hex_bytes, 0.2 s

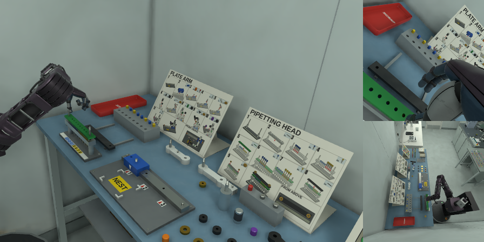R -400 623 1273, 0 100 -2, 76 1 65, 44, tips 13 11 105, 20 67 105, 6 67 105, -9 33 55, -18 33 49. Base. Camera 800, 3 45 89, 100 -7 0

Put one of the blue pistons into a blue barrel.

8008008008008008007388008008008008008008008008008008008008008008007EB7DA8D2
